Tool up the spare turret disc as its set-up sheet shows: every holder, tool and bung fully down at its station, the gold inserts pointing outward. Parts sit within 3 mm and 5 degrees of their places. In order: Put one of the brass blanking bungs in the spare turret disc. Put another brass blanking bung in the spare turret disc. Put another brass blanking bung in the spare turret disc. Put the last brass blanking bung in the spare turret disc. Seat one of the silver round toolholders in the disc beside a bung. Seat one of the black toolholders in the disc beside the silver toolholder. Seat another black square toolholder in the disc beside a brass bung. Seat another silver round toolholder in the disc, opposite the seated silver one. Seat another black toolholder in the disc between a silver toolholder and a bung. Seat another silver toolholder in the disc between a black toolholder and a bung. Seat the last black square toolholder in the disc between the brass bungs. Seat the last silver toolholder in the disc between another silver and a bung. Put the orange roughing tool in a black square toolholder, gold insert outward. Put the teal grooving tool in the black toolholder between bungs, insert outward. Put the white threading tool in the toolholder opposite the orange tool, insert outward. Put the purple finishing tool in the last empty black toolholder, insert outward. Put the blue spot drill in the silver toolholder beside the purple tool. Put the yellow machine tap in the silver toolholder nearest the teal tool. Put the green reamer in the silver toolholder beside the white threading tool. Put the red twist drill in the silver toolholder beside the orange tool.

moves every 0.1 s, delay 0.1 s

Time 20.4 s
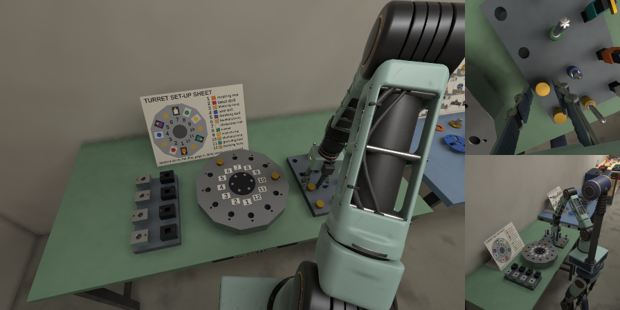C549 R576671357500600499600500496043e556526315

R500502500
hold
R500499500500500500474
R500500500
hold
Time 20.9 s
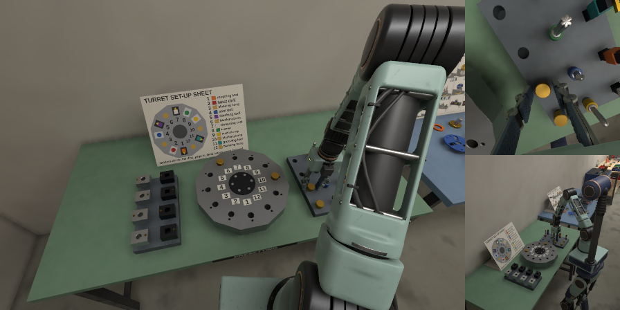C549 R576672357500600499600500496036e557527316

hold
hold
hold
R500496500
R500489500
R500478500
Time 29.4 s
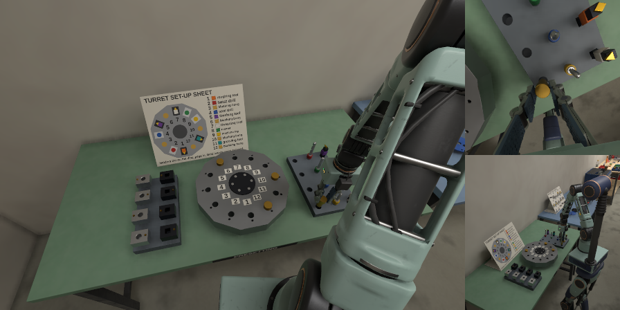C549 R579661339500600500600500496028e559516303

R471467498
R458470498
R447475497
R442481497
R439486497
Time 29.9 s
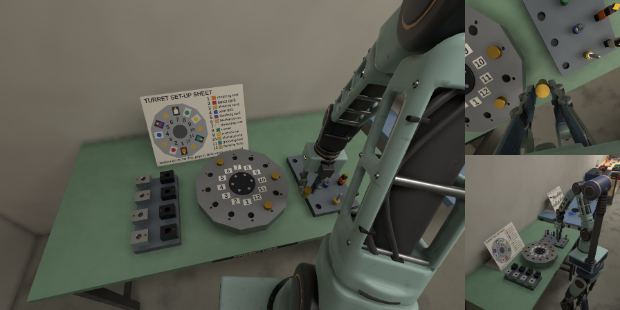C549 R558645338501600500600499496028e544505289

R439491498
R438495497
R437498497
R439502497
R438505498
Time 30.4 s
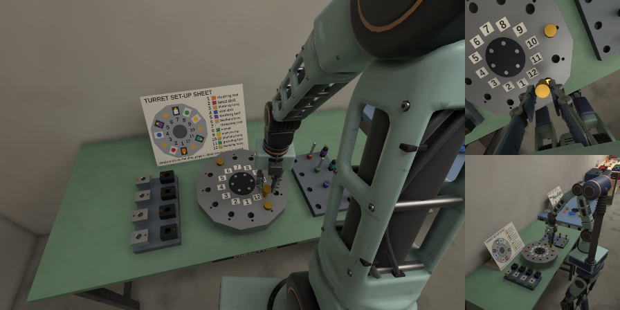C549 R524642336501600499600499496028e532502283

R437507498
R438509497
R445511497
R457512498
R471512499
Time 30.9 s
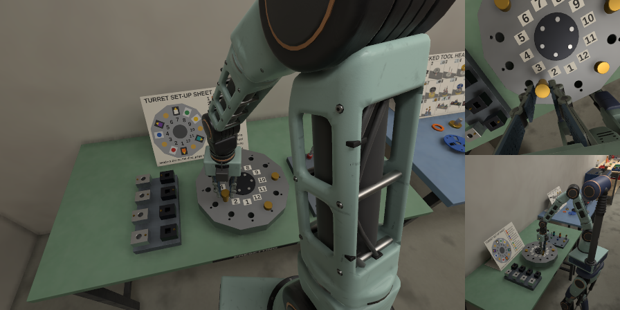C549 R493647335501600499600499496028e519506288

R482512500
R492508500
hold
hold
hold
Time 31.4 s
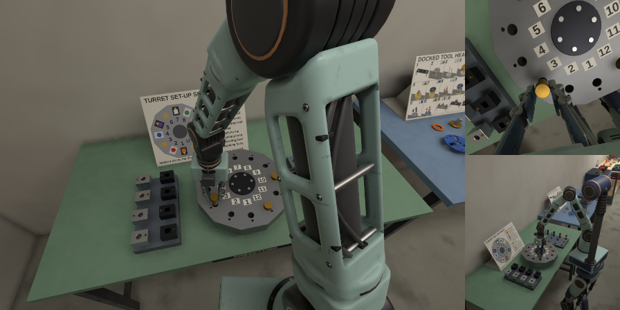C549 R486651334500600500600500496028e513509292

hold
R500501500
R500503499
R500506499
R500509500
R500514500
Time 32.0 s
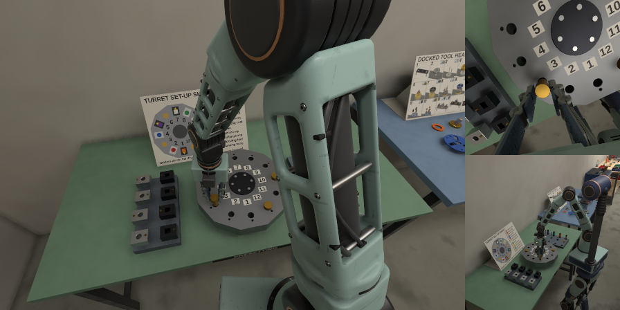C549 R486653334500600500600500496028e513510293

R500517500
R500515500
R500511500
R500506500
hold
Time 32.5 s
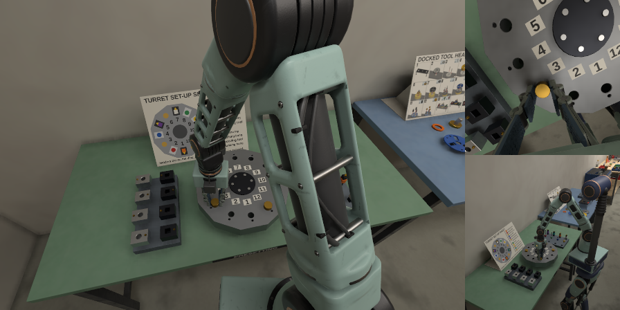C549 R486661334500600499600500496028e510514298

hold
R500501500500500500512
hold
R500500500
R500498500
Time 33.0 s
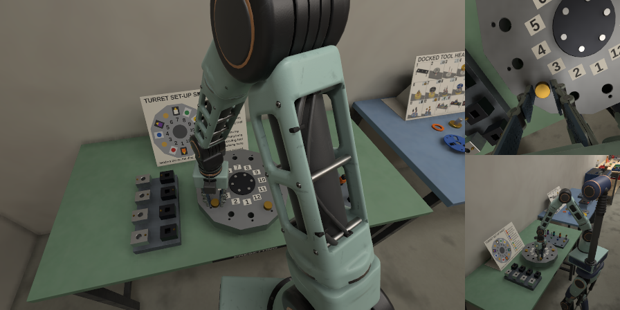C549 R486661334500600499600500496039e510514299

R500498500
R500498500
R500497500
R500495500
R500488500
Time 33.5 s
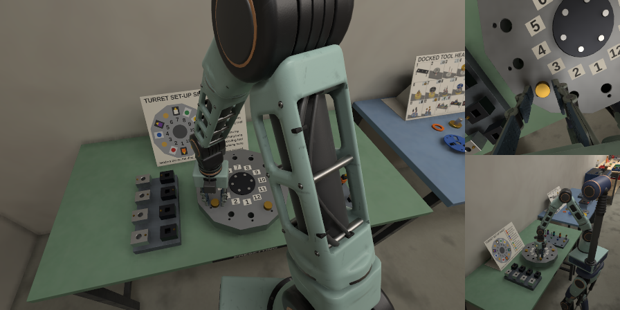C549 R486660334500600500600500496040e510513298

R499482499500500500526
R494483499
R486487498500499500500
R473492497500497500500
R461496494500495500500
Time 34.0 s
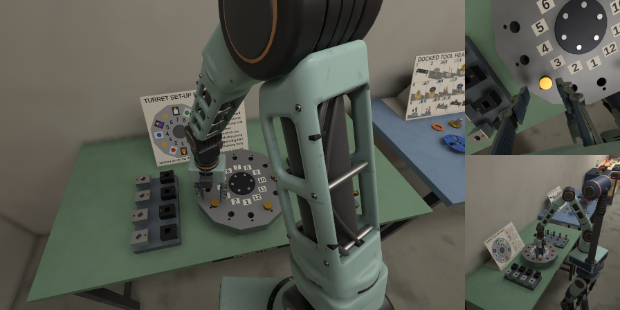C549 R483652334500600500600500497062e512510293

R450500492500494500500
R444502492500494500500
R442504492500494500500
R443505492500494500500
R441507492500493501500
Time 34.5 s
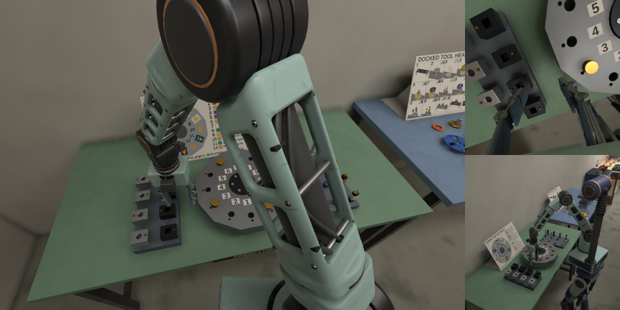C549 R456652330501600500600499507066e499515293

R442508492500493501500
R449509492500495501500
R458508494500496501500
R472507496500497501500
R483506498500498501500
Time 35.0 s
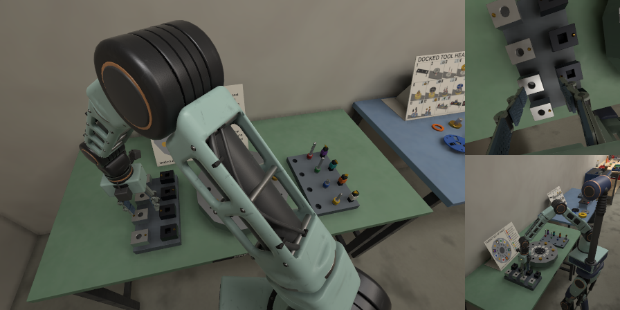C549 R427656326501600499598499518066e483527294

R493504499
hold
hold
hold
R500506501501499500500
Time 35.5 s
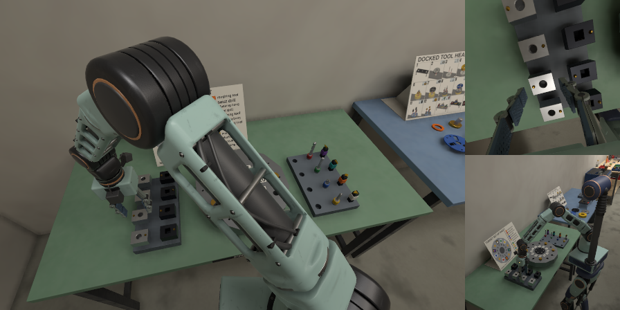C549 R423658325501600499598500520066e480529294

R499512501
R499519500
R500522500
R501519500
R500511500500500501500
